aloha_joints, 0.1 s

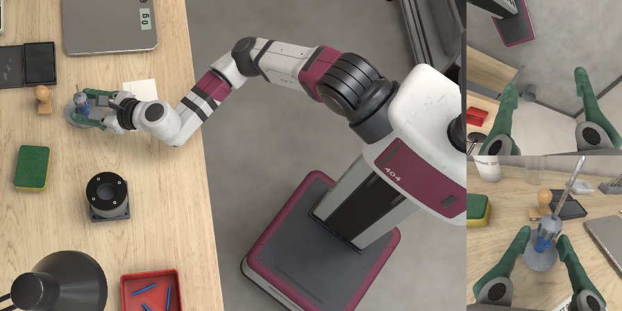R joints -14 49 90 -16 -66 -87, 319 -667 45, 24 -85 -47, -96 -28 0, 48. L joints 3 131 127 -54 69 -150, 271 287 262, 0 0 -100, 0 100 0, 100. Torso joints 814. Camera 675 -157 1354, -34 -13 -93, -60 79 11
[0.048, 2.278, 2.218, -0.947, 1.208, -2.615, 1.00, -0.238, 0.851, 1.572, -0.274, -1.158, -1.523, 0.48, 0.814]

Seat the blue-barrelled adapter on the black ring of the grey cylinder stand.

[0.050, 2.277, 2.218, -0.948, 1.210, -2.614, 1.00, -0.239, 0.852, 1.572, -0.274, -1.158, -1.523, 0.08, 0.814]
